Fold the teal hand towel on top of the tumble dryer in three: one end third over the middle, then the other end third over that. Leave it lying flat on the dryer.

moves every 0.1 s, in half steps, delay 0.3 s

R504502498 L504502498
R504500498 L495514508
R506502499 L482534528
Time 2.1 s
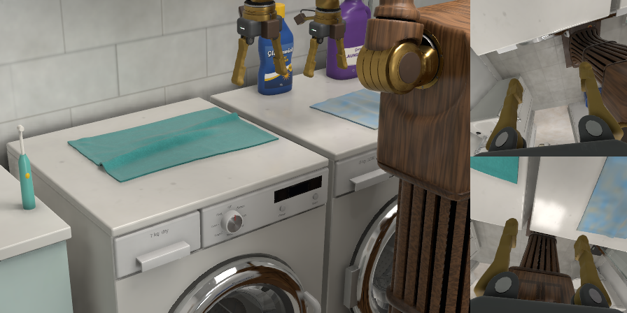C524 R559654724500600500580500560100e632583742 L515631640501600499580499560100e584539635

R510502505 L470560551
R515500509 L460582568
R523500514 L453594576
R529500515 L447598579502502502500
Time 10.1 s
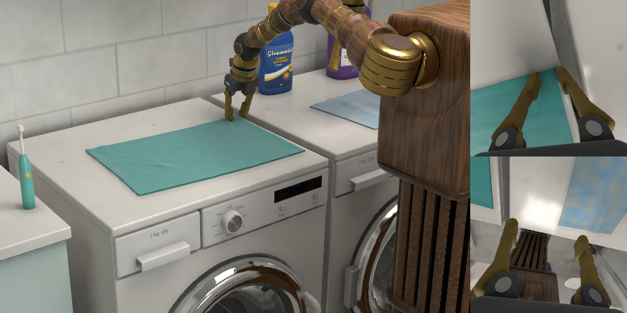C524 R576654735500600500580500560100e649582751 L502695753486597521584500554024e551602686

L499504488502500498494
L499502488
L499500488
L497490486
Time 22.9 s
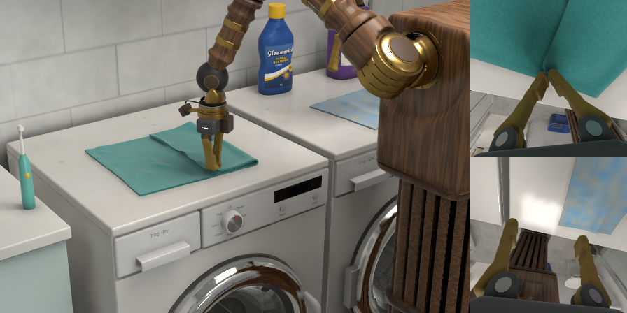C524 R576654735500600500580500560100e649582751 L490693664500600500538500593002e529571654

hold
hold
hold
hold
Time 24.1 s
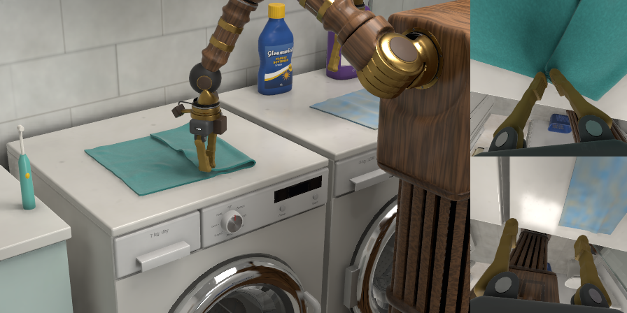C524 R576654735500600500580500560100e649582751 L485693662500600500538500593014e527572653

L484504457
L481506447500500500504e478526496
L481504441e477524492
L481498441500500502505e481520492
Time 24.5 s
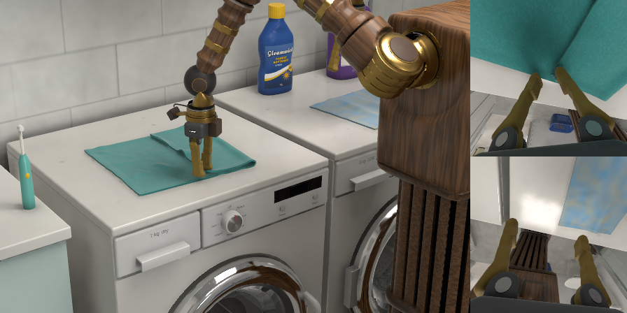C524 R576654735500600500580500560100e649582751 L483693658501600500538500593025e525573651

L478474450500504502500
L472450458500510502500
L459438465500524500500
L447440469500534500500
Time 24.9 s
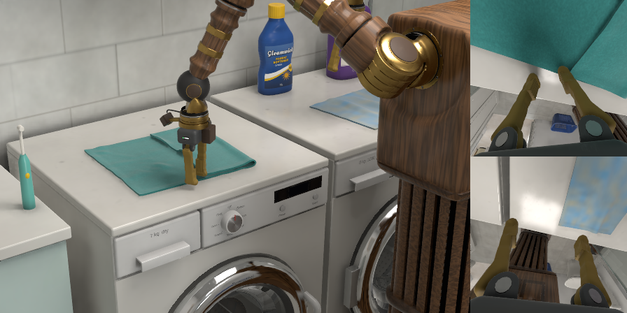C524 R576654735500600500580500560100e649582751 L480693649500600500538500593034e521573645

L437454471500542500500
L436470478500546500500
L436486480498546500500
L438500481498546500500
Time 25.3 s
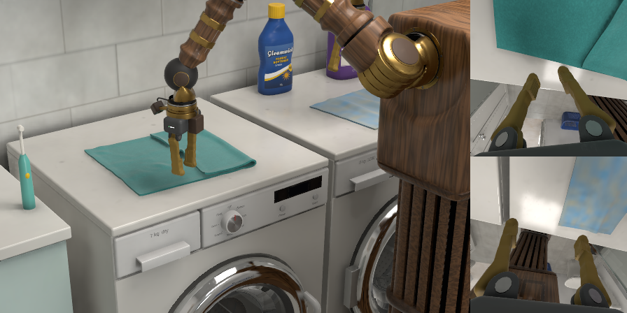C524 R576654735500600500580500560100e649582751 L473684644500600500550499587034e522569640

L440516479500546502500
L444530481500544502500
L456542482500534502500
L471548487500522502500
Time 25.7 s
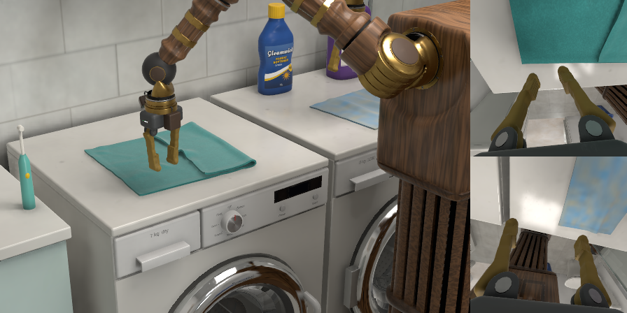C524 R576654735500600500580500560100e649582751 L462681641501600500571500570034e518571635

L485538491500512502500
hold
hold
hold
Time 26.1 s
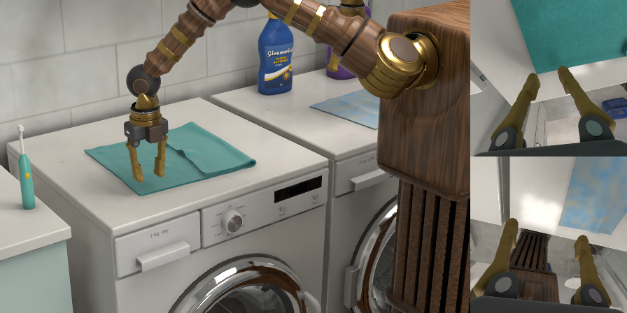C524 R576654735500600500580500560100e649582751 L454688639501600500583500556034e512579631

hold
hold
hold
L504498498
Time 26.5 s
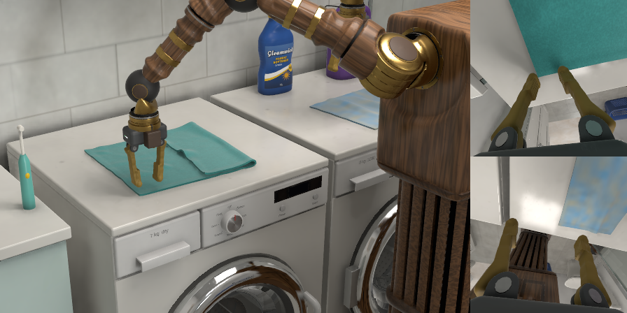C524 R576654735500600500580500560100e649582751 L454690639500600500584500554034e510581630

hold
hold
hold
L498512498
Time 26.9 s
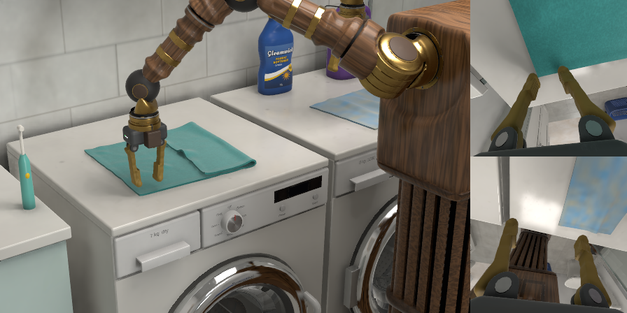C524 R576654735500600500580500560100e649582751 L454690639500600500584500555034e510581630

L496522496
L496532496
L498532496
L502526496
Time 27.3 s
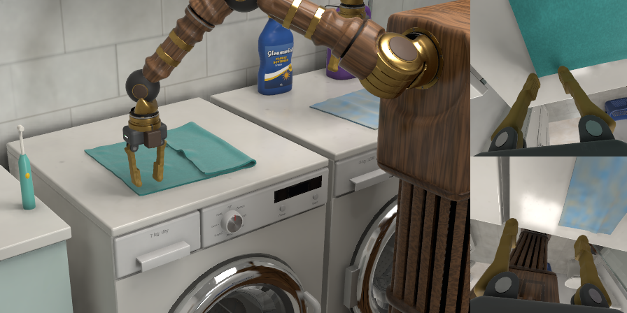C524 R576654735500600500580500560100e649582751 L454690639500600500584500555034e510581630

L502518498500502500489
L504510498
L508506499500500500490
L508504499500500500490
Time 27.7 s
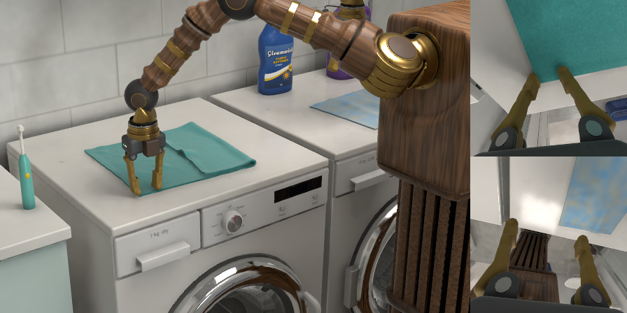C524 R576654735500600500580500560100e649582751 L453695639500600500584500554034e509586631

L510504499500500500490
L508504499500500500493
L508502499500500500494
L506500499
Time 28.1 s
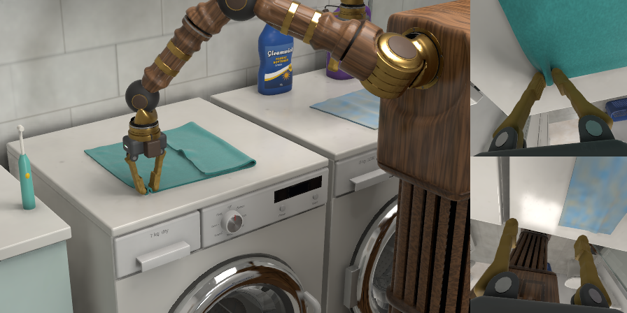C524 R576654735500600500580500560100e649582751 L453696639500600500584500554012e508586631

L506494499
L510480503
L517462509500500500490
L527438514
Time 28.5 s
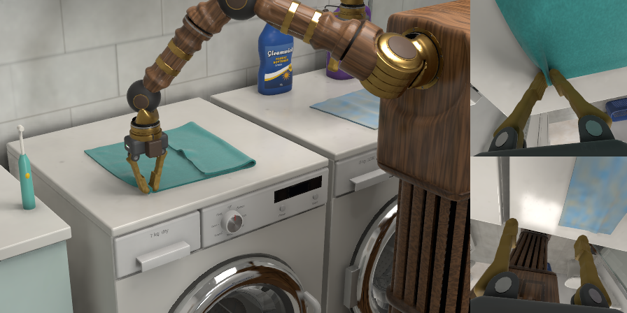C524 R576654735500600500580500560100e649582751 L454696640500600500584500554006e509586631

L538422517
L548414524e546444540
L559414531
L570420538
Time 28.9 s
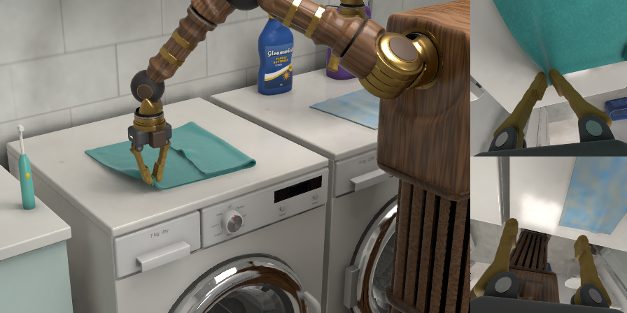C524 R576654735500600500580500560100e649582751 L457689642500600500584500554004e511581632

L580428543
L588444546
L595460552
L597482556
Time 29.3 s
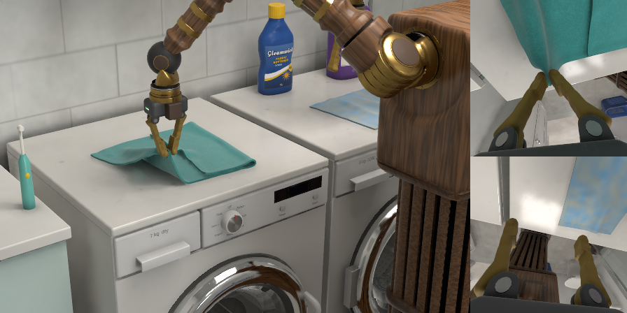C524 R576654735500600500580500560100e649582751 L466675648500600500584500554004e521568635

L595502558
L595524556
L595540552
L593558548
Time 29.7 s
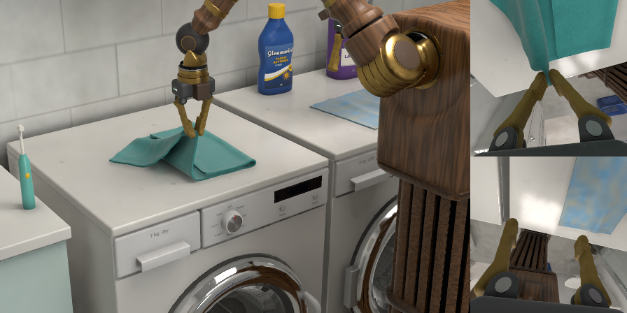C524 R576654735500600500580500560100e649582751 L481669657500600500584500554004e532558640

L586570543
L571578536
L559578529
L542570522
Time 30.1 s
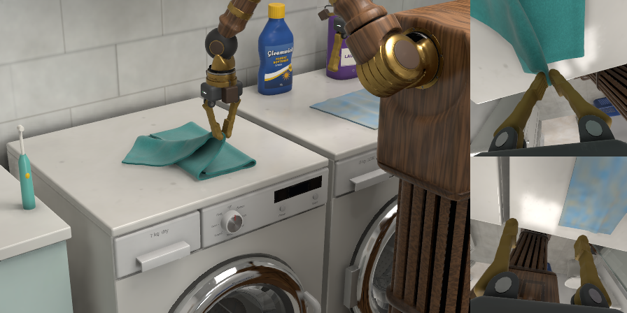C524 R576654735500600500580500560100e649582751 L496675666500600499584500554004e539557647

L529556515
L517536509
hold
hold
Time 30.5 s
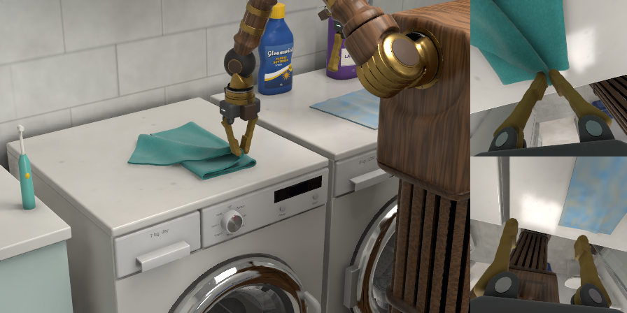C524 R576654735500600500580500560100e649582751 L506688671500600499584500554004e537563654

hold
hold
hold
hold
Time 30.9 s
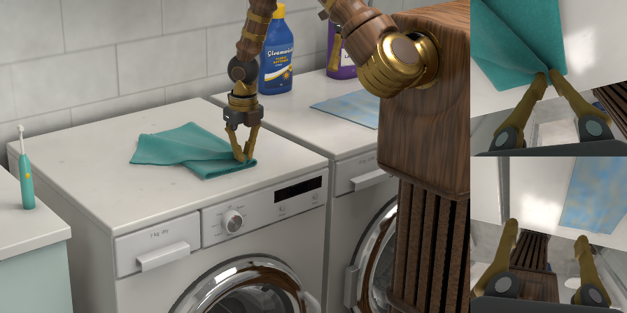C524 R576654735500600500580500560100e649582751 L507691672500600500584500554004e536565656

hold
hold
hold
hold
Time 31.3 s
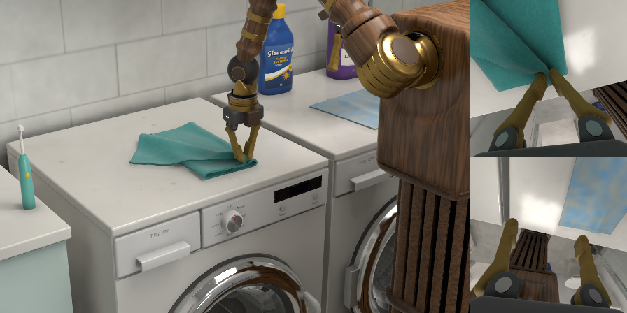C524 R576654735500600500580500560100e649582751 L507691672500600500584500554004e536565656

hold
hold
hold
hold
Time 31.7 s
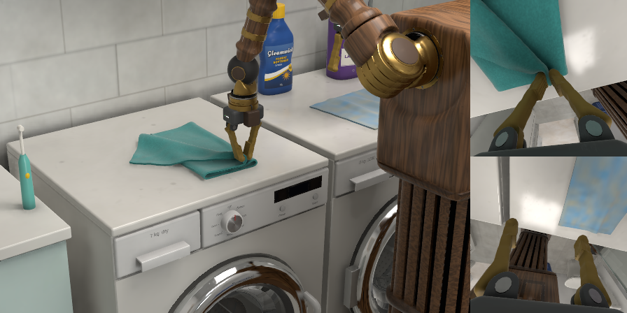C524 R576654735500600500580500560100e649582751 L507691672500600500584500554004e536565656

hold
hold
hold
hold
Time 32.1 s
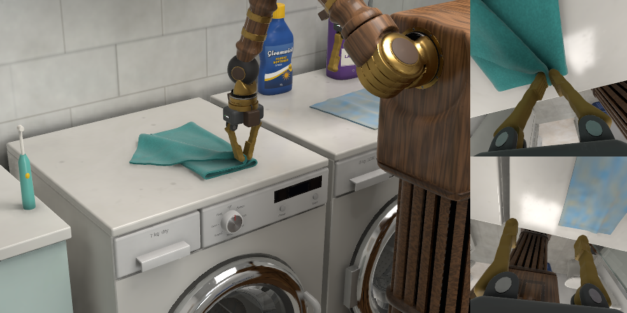C524 R576654735500600500580500560100e649582751 L507691672500600500584500554004e536565656

hold
hold
hold
hold
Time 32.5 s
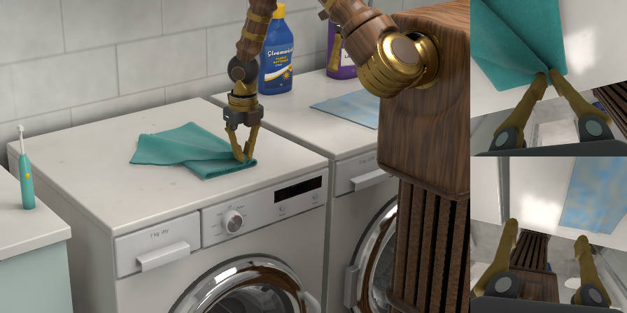C524 R576654735500600500580500560100e649582751 L507691672500600500584500554004e536565656

hold
hold
hold
hold
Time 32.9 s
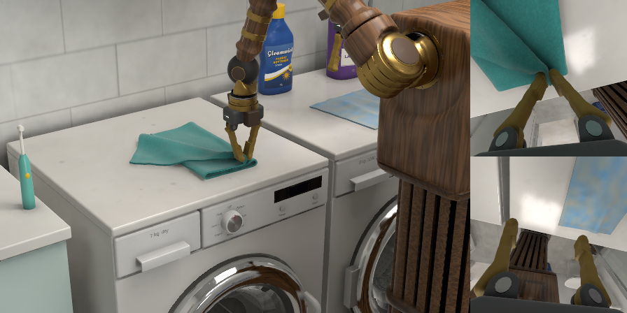C524 R576654735500600500580500560100e649582751 L507691672500600500584500554004e536565656

hold
L508502501
L514502505500500500514
L519502506500500500513
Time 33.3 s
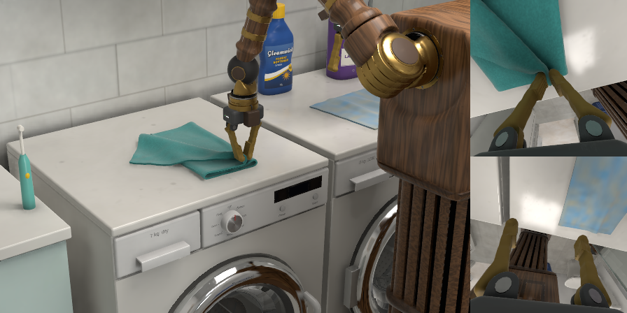C524 R576654735500600500580500560100e649582751 L507691672500600500584500554004e536565656

L521502508500500502518
L523500512
L527498516500500500513
L536494519
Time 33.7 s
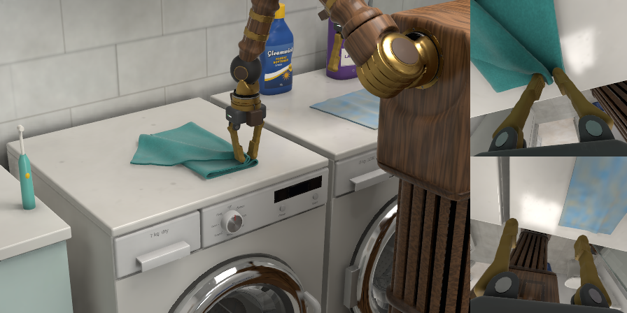C524 R576654735500600500580500560100e649582751 L509691673501600500584500554017e537565657

L536486519502500500504e533508535
L515472515502498500500e532500525
L483458510502498502500e521498514
L440454505502496502500
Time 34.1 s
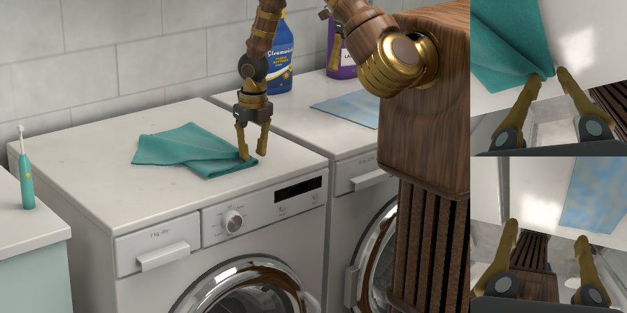C524 R576654735500600500580500560100e649582751 L513690676500600500584500554033e540565659

L406458504502494502500
L384468506504494502500
L374478507504494502500
L370486505504496504500
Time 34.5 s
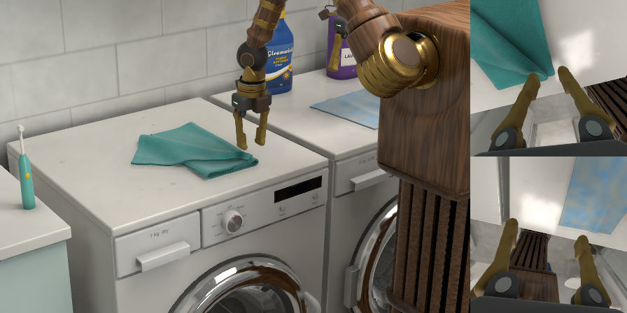C524 R576654735500600500580500560100e649582751 L510684679499600501584500555034e544561659

L370494503504496504500
L372500501504494504500
L374506501504494504500
L373512499503494506500
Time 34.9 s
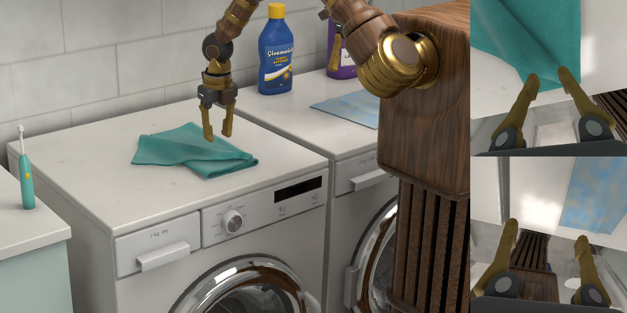C524 R576654735500600500580500560100e649582751 L489680680499600503582499557034e537564656

L375518495503496506500
L379524491505494506500
L389530490
L413538490504496504500
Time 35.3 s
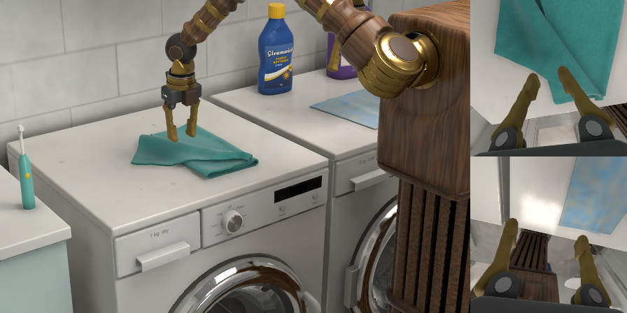C524 R576654735500600500580500560100e649582751 L468681681497600504580499560034e526574654

L439542493
L468532497
L488518497502498502500
hold
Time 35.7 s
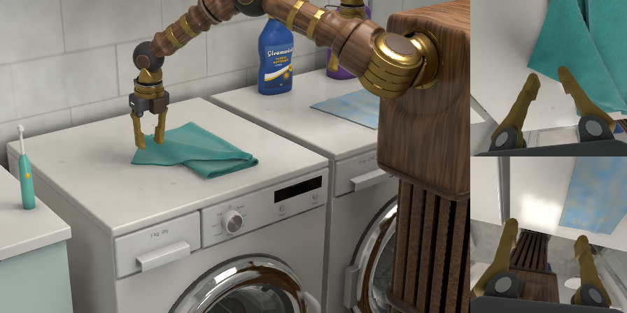C524 R575654735500600500580500560100e649582751 L449686680496600506579499562034e516589652

hold
hold
hold
hold
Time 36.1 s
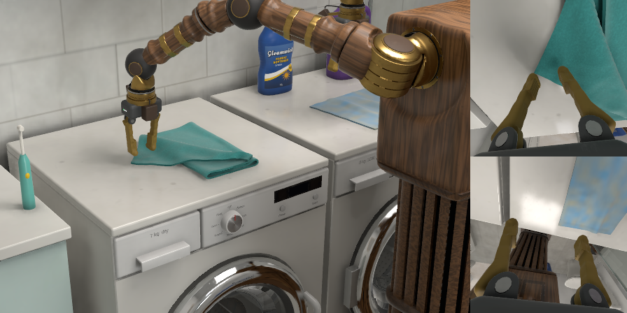C524 R576654735500600500580500560100e649582751 L446689680495600507578500562034e513595651

L500514496502498502500
L493526495502496504500
L493534493
L495532492
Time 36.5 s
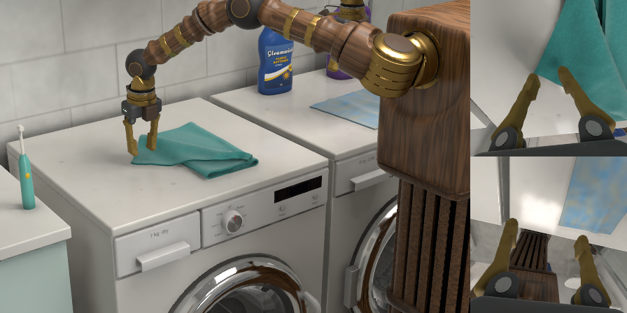C524 R576654735500600500580500560100e649582751 L446689680495600507578500562034e513595651

L501524494
L506516495502500500489
L508510497
L510506497500500500490
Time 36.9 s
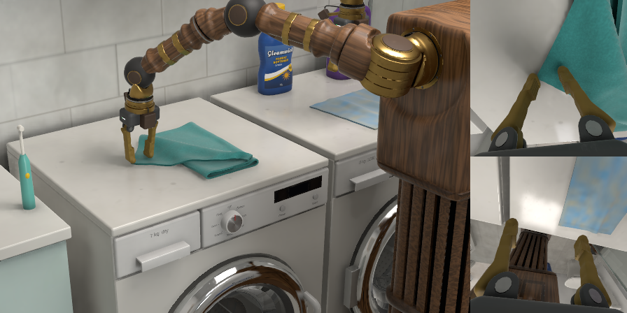C524 R576654735500600500580500560100e649582751 L444694680494600507577500564034e512599651

L510504499500500502490
L510504499500500502490
L508502499500500502494
L508502497500500500495
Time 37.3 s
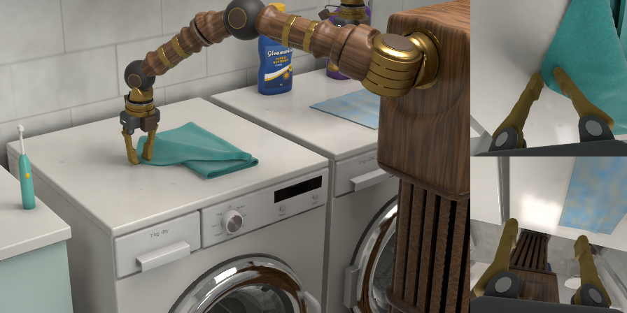C524 R576654735500600500580500560100e649582751 L445695681494600508577499564018e511601651

L510498497
L510492499
L510474503
L509452507500498500500
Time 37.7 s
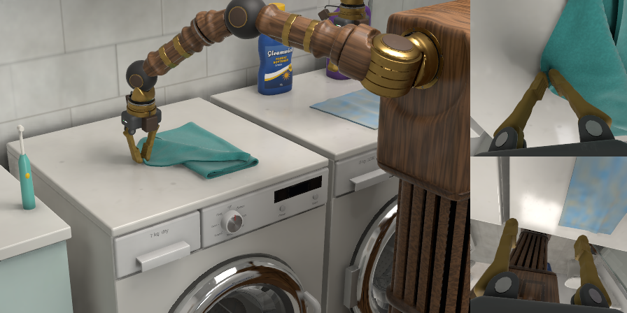C524 R576654735500600500580500560100e649582751 L445696681494599508577500564004e512600651

L516426517500494502500e518490524
L523410528502488504500e527476534
L532404545503480506500
L540406563505476506500
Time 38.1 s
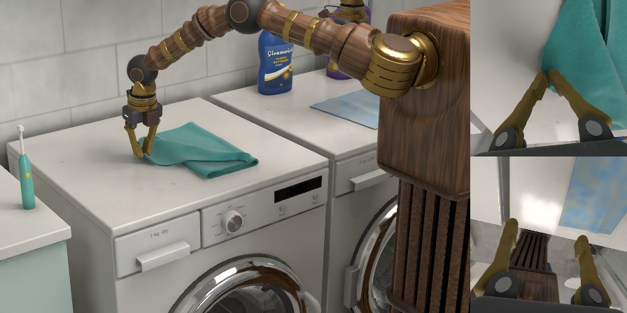C524 R576654735500600500580500560100e649582751 L446691682494599508577500564004e513598651

L547422578505472506500
L552440588505468506500
L559460595505466506500
L563478601505466508500
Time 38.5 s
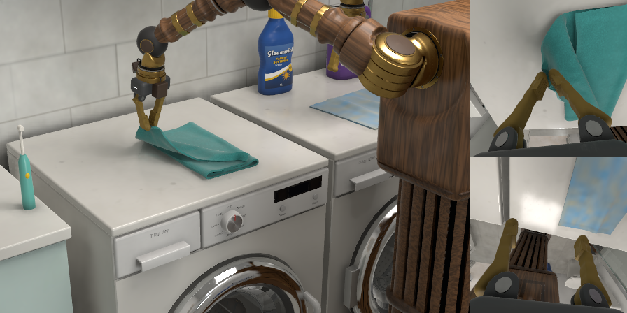C524 R576654735500600500580500560100e649582751 L450676691490599509570501572004e520587656

L565498601507466507500
L563518599507468507500
L560542593507468505500
L556562585505472506500
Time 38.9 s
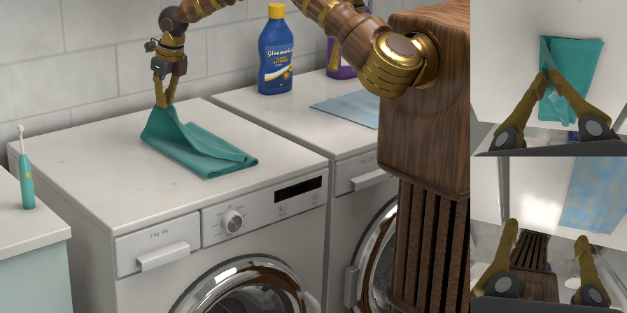C524 R576654735500600500580500560100e649582751 L459669707484598509555501584004e530582665

L549580572505478506500
L541588555504484504500
L531582535504490502500
L524568518
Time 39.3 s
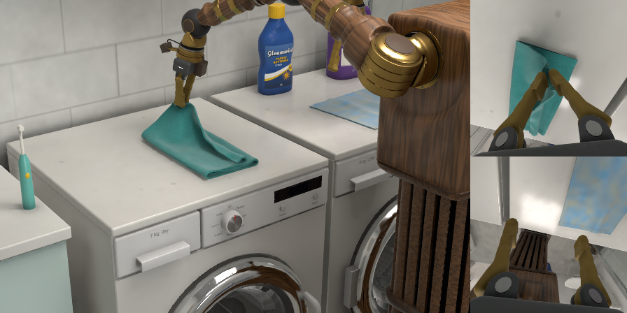C524 R576654735500600500580500560100e649582751 L468676723479598508539501592004e539588675

L514544505
hold
L506506495
hold
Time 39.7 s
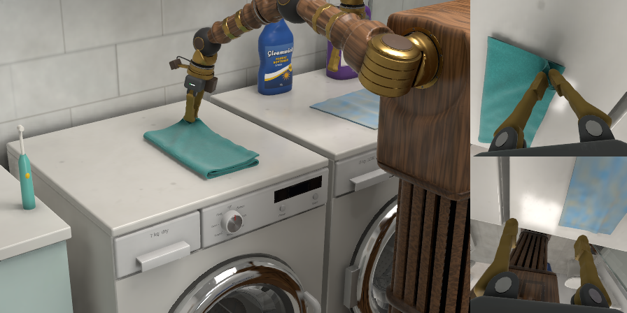C524 R576654735500600500580500560100e649582751 L473689730478597508534500594004e541599681

hold
L504500496
L502500500500500500513
L502500504502500502500
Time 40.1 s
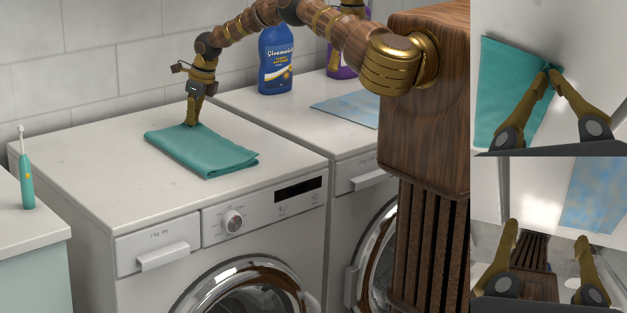C524 R576654735500600500580500560100e649582751 L473691730478597508534500594004e541601681

L505498508503500506517
L512498517505500510500
L518498526505500514500
L525502536508500517500
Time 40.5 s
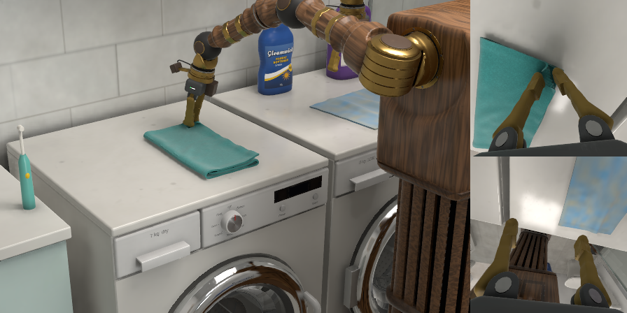C524 R576654735500600500580500560100e649582751 L472691731478597508534500594020e540602681

L526504542508500521504
L528502544510500521500
L528496542508500521500
L526474526505504512500
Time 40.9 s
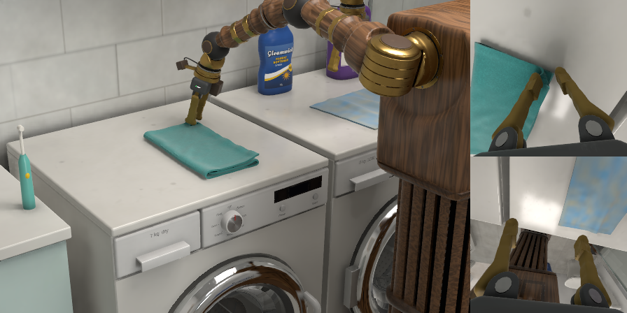C524 R576654735500600500580500560100e649582751 L474691737470595511534500594028e544603683

L526452504500510502511
L530434475493518491500
L540432452488526481519
L553434435484530475500e484444477
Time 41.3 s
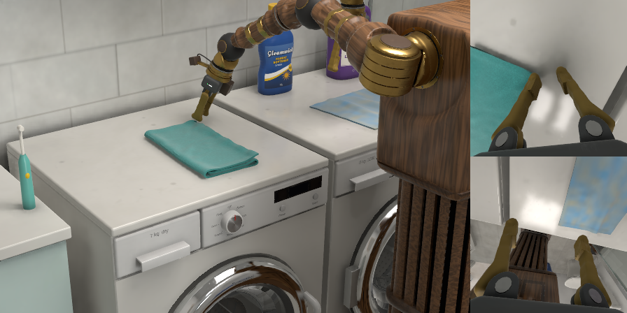C524 R576654735500600500580500560100e649582751 L478690744461591514535501594032e551605687

L559436422484534473525e487436471
L564436410484532473500
L567438398484532473521
L569444392484530475500
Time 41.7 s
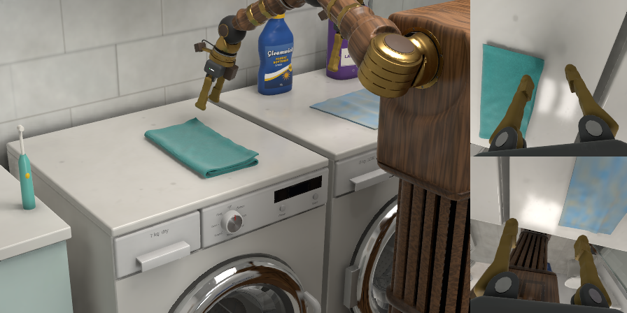C524 R576654735500600500580500560100e649582751 L484679737471595513548503588061e553591684

L570450387486528477515
L572454387486524481500
L574454385488520483500
L572456385489518485500
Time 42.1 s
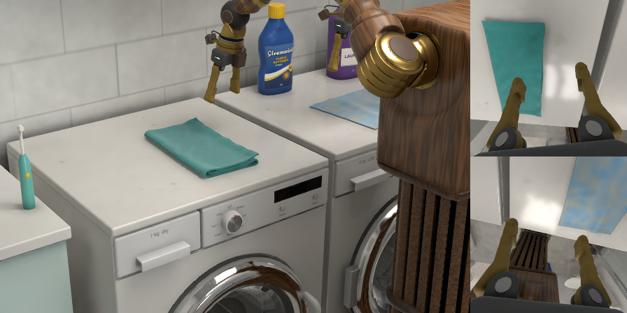C524 R576654735500600500580500560100e649582751 L495669721486599508563503578092e555574676

L567458390491516485500e514456459
L556464405493512489500
L546470426493508491500
L530480453
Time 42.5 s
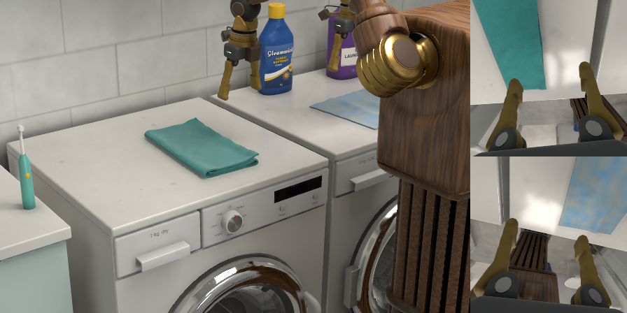C524 R576654735500600500580500560100e649582751 L506661703495600503572501569100e560559666

hold
L507498489
hold
hold
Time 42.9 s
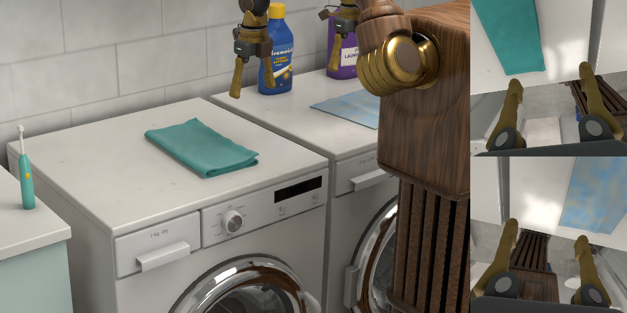C524 R576654735500600500580500560100e649582751 L513656692499600500575500566100e564552658

hold
hold
hold
hold
